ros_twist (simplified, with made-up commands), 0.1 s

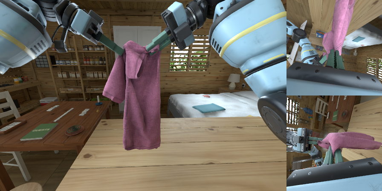R 595 -26 1359, 18 80 -57, 45 -59 -67, 6. L 591 76 1353, 20 -80 -56, 97 24 0, 4. Base. Head 0 18. Camera 218 0 1324, 95 0 -31, 0 -100 0

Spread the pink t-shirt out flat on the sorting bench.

right_twist: {linear: {x: 0.000, y: 0.000, z: 0.000}, angular: {x: 0.00, y: 0.00, z: 0.00}}
right_gripper: {position: 0.006}
left_twist: {linear: {x: 0.000, y: 0.000, z: 0.000}, angular: {x: 0.00, y: 0.00, z: 0.00}}
left_gripper: {position: 0.005}
cmd_vel: {linear: {x: 0.000, y: 0.000}, angular: {z: 0.00}}
head: {pan: 0.00, tilt: 0.00}
